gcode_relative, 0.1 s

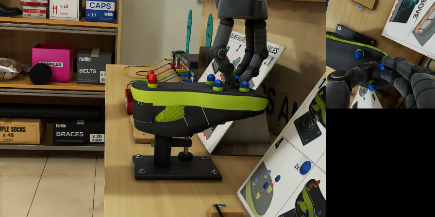R 749 -115 210, 0 0 -100, 94 34 0, 4, tips 0 -14 177, 15 12 177, -15 11 178. Base. Camera 473 -968 359, 14 96 -26, 99 -13 7

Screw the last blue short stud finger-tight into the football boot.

G91 G1 X0.0 Y0.0 Z0.0 A0.0 B0.0 C0.0 S7.0
M100 (thumb) 0.0 -1.2 -0.1
M100 (index) 0.0 1.1 0.0
M100 (middle) 0.0 1.2 -0.1
